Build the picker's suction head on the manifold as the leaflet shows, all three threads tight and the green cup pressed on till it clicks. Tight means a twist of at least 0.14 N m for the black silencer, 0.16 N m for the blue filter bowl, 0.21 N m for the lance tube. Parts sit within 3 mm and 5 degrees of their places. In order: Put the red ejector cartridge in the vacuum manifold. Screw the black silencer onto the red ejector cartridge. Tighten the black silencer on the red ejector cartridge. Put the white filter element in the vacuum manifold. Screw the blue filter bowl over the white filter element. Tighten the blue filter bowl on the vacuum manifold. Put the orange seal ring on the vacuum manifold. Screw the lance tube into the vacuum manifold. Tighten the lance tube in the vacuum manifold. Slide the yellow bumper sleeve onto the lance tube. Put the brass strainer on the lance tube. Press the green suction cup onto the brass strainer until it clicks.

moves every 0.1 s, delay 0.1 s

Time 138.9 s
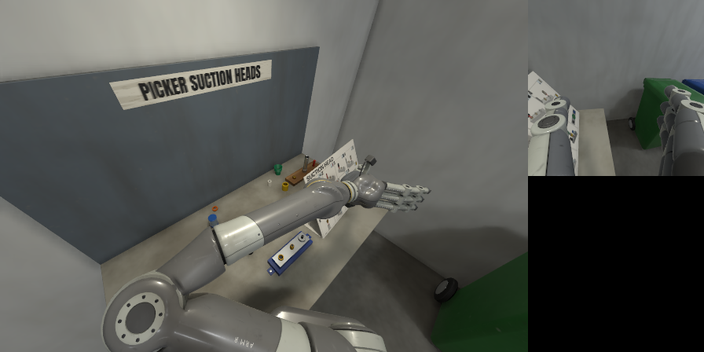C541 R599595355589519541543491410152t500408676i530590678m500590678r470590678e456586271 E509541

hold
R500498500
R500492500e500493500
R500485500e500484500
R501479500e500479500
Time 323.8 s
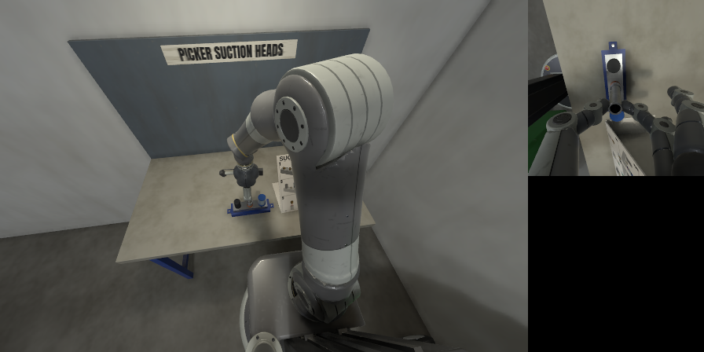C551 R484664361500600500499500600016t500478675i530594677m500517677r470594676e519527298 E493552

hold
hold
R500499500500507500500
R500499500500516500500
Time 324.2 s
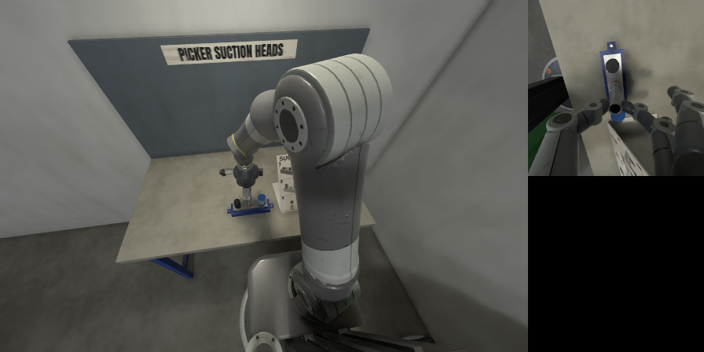C551 R484664361500600500502500600016t500478675i530594677m500517677r470594676e519527298 E493552

R499499500500522500500
R499499500500523500500
R499499500500514500500
R500499500500505500500
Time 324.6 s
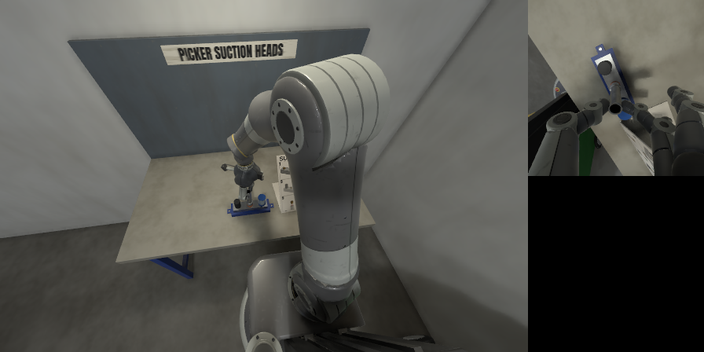C551 R484664361500600500533500594016t500478675i530594677m500517677r470594676e518527297 E493552

hold
hold
R499499500500507501500
R499499500500516501500
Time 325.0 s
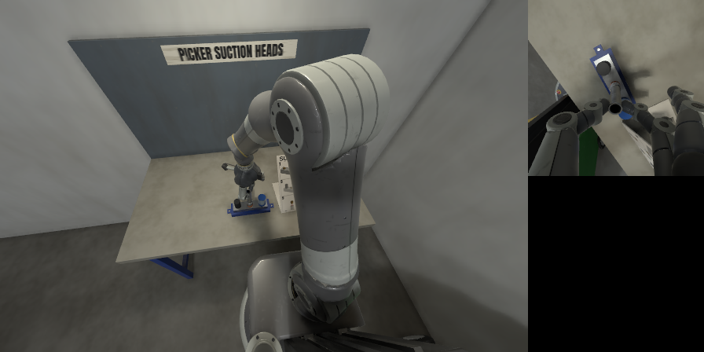C551 R484664361500600500536500593016t500478675i530594677m500517677r470594676e518527297 E493552

R499499500500522500500
R500499500500524500500
R500499500500515500500
R499499500500505500500
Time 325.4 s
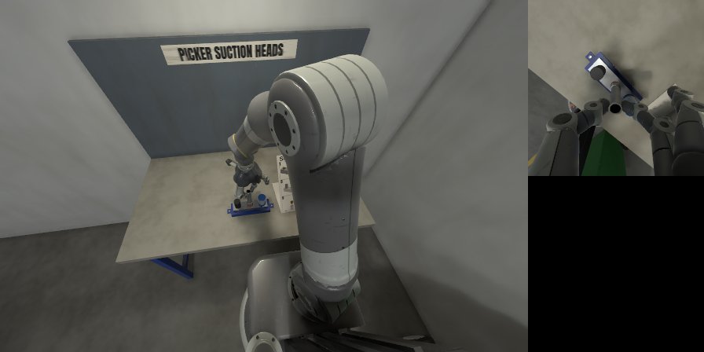C551 R484664361500600500563500578016t500478675i530594677m500518677r470594676e517527297 E493552

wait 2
Rt500517494m500475489
Rt500506498m500491497
Rt500499500m500501500
Rt500498500m500502500
R500500500t500497500m500502500
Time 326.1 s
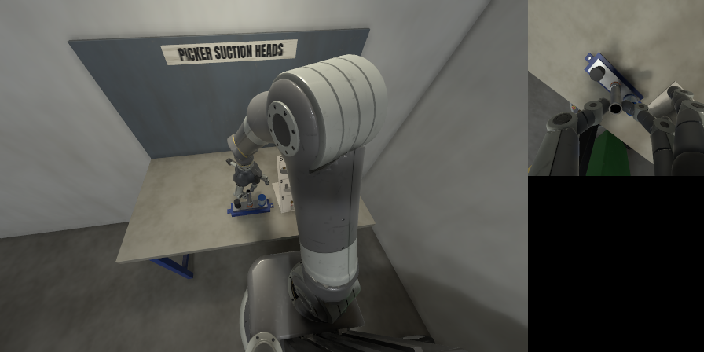C551 R484664361500600500564500577018t500477675i530594677m500519678r470594676e517527296 E493552

Rt500496500m500503500
Rt500488500i500515492m500512500r500514493
Rt500491500i500517491m500511500r500517491
Ri500517490r500517490
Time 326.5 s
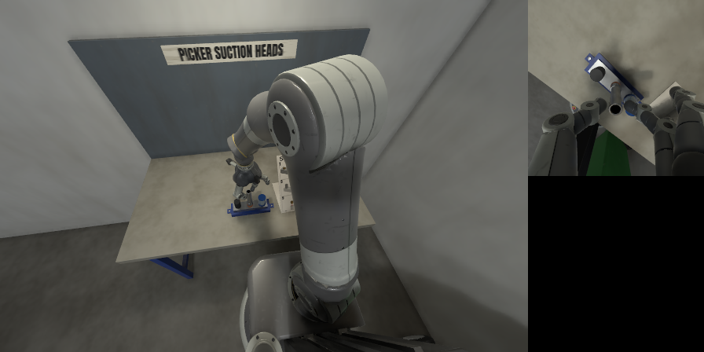C551 R484664361500600500564500576034t500470676i530602673m500527678r470601673e517527296 E493552

Ri500516489r500516489
R501501500500498500500t500499500i500513490r500514490
R500505500500487500500i500510492r500510492
R500509500500474500500
